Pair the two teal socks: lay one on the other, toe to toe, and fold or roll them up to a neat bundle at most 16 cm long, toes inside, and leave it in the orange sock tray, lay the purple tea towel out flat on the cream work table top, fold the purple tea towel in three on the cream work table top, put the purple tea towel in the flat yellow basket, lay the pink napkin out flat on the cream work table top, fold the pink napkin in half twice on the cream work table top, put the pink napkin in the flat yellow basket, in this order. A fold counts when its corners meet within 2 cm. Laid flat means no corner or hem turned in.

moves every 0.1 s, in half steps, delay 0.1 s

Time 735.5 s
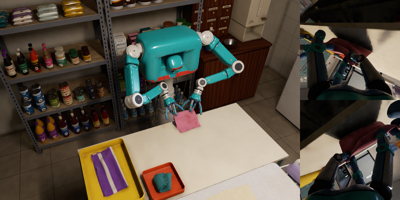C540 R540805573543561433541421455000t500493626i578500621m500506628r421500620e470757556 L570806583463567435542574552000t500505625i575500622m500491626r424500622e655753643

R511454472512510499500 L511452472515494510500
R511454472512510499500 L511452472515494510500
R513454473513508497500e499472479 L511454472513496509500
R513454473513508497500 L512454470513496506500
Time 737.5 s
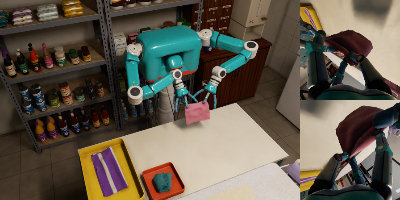C540 R554767551534579450526441424000t500493626i576500622m500506628r424500622e474736543 L584767560457578455522557579000t500505625i575500622m500491626r424500622e665709625

hold
L499498502
L498498504
hold
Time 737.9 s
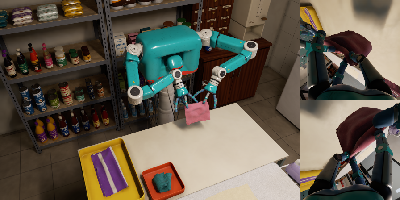C540 R554767551534579449526440424000t500493626i576500622m500506628r424500622e474736543 L584767560457578455522557579000t500505625i575500622m500491626r424500622e665709625

hold
hold
hold
hold
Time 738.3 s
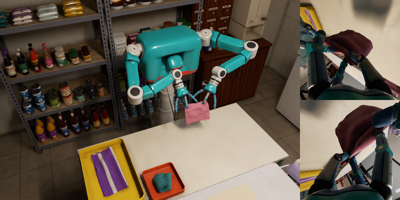C540 R554767551534579449526440424000t500493626i576500622m500506628r424500622e474736543 L584767560457578455522557579000t500505625i575500622m500491626r424500622e665709625

hold
hold
B495500500
B482500500
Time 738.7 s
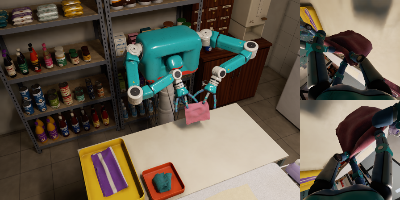C540 R554767551534579450526441424000t500493626i576500622m500506628r424500622e473736544 L584768561457578455522557579000t500505625i575500622m500491626r424500622e664709626

B468500500
B461500500
B463500500
B474500500
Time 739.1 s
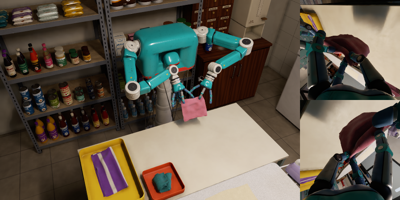C540 R549766565534579449526440424000t500493626i576500622m500506628r424500622e470736554 L578767575457578455522558579000t500505625i575500622m500491626r424500622e660709637

B489500499
B497500495
B499500489
B500500481
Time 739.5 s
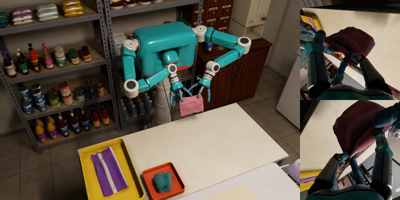C540 R547767567533579449525441424000t500493626i576500622m500506628r424500622e466736561 L577768576456578456523557579000t500505625i575500622m500491626r424500622e658709641

L497494507 B500499475
B500498468
L499500497 B501498462
R498498499 B501497456
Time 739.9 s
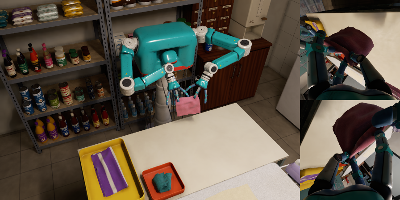C540 R540767567530579447520440422000t500493626i576500622m500506628r424500622e461736565 L570767574453578459529558577000t500505625i575500622m500491626r424500622e657709634

B501496452
L499496502 B500494448
B500492444
B500491437
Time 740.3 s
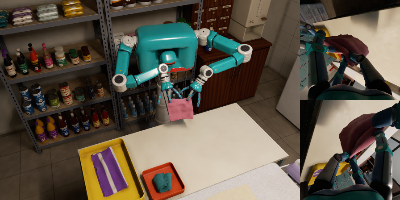C540 R525767565520579442506440420000t500493626i576500622m500506628r424500622e445736578 L556767567447578468541557571000t500505625i575500622m500491626r424500622e650709609

R498498500 B500489432
B501487429
L498496502 B502484426
B502482425
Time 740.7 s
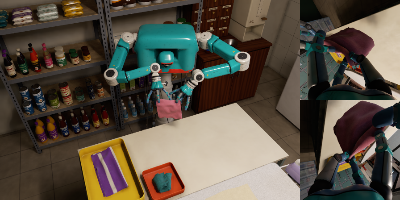C540 R506767567508579439489440420000t500493626i576500622m500506628r424500622e430736597 L536767563441578480555557560000t500505625i575500622m500491626r424500622e637709584

B503480421
R500496504 B503477419
B503474424
B504472424
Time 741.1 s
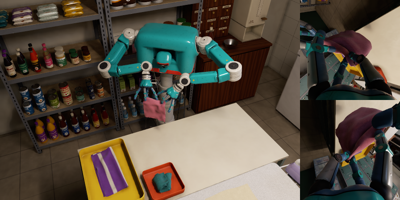C540 R483767574492579440469440426000t500493626i576500622m500506628r424500622e418736622 L512767562438578495569557545000t500505625i575500622m500491626r424500622e615709557

R500496500 B504470424
B503466432
L500498500 B502464432
B503461431
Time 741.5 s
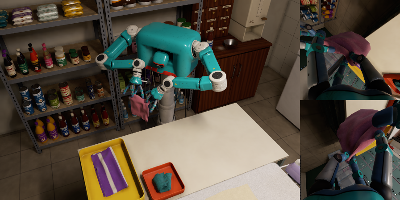C540 R463767586476579444451440437000t500493626i576500622m500506628r424500622e412736649 L487767566439578512578557525000t500505625i575500622m500491626r424500622e585710534

B503458439
B502456442
B501454446
B501451451
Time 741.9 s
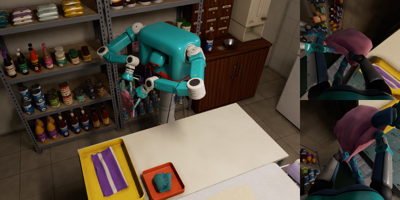C540 R448767598465579450439440448000t500493626i576500622m500506628r424500622e411736668 L467767574443578524582557508000t500505625i575500622m500491626r424500622e560710523

B500448454
B500446457
B500444460
B499442466
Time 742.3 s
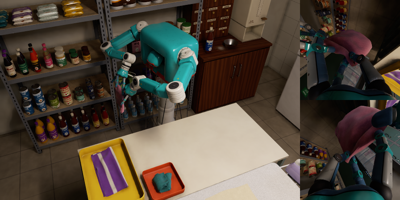C540 R435767613455579459429440463000t500493626i576500622m500506628r424500622e416736692 L449767586449578536581557490000t500505625i575500622m500491626r424500622e525710515

B498440472
B498438477
B498436482
B497434489
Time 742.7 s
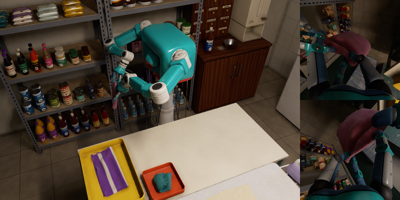C540 R429767624450579465424440473000t500493626i576500622m500506628r424500622e421736704 L439767594455578543579557479000t500505625i575500622m500491626r424500622e505710514

B497433496
B496433494
L506494501 B496433490
B496433483
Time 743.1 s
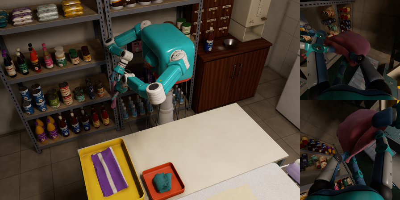C540 R430767623450579465425440472000t500493626i576500622m500506628r425500622e420736704 L440767594454578542579557480000t500505625i575500622m500491626r424500622e506709514

B499433481
B506433489
B516432510
R498498495 B523433522
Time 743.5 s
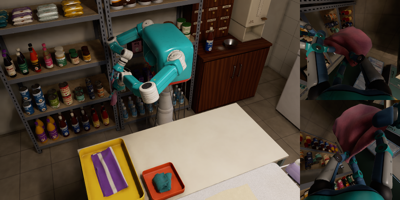C540 R424767629448579468423440478000t500493626i576500622m500506628r425500622e421736710 L432767599457578545578557474000t500505625i575500622m500491626r424500622e492709515

B529433522
B536434523
R499498502 B543435523
B550435523
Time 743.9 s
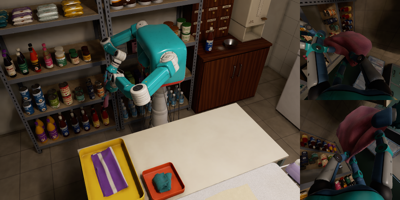C540 R411767624448579468423440478000t500493626i576500622m500506628r425500622e407736705 L419767594457578545578558474000t500505625i575500622m500491626r424500622e479709510

L499498497 B556436523
B561438523
B565439524
B569440524
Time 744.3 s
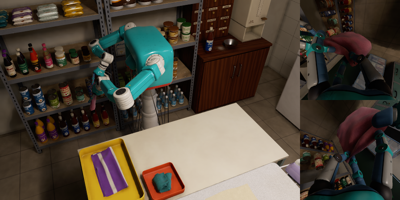C540 R390767617448579469423440478000t500493626i576500622m500506628r425500622e390736699 L398767588457578546578557474000t500505625i575500622m500491626r424500622e462709504

B572441524
B574443524
B575444524
B575445524
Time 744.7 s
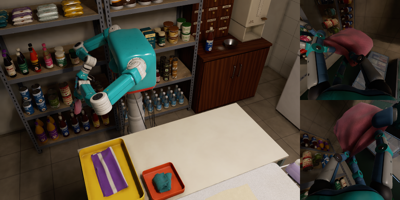C540 R361767608448579469423440478000t500493626i576500622m500506628r425500622e362736690 L369767578457578546578557474000t500505625i575500622m500491626r424500622e433709495

B574446524
B573448525
B571449525
B568450525
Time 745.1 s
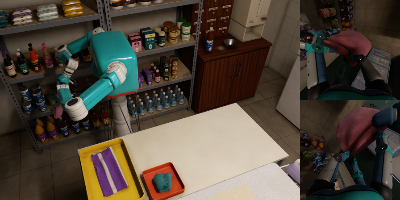C540 R332767598448579469423440478000t500493626i576500622m500506628r425500622e332736680 L340767569458578546578557474000t500505625i575500622m500491626r424500622e404709486

B565451525
L504496500 B561452525
B556453525
B550454525
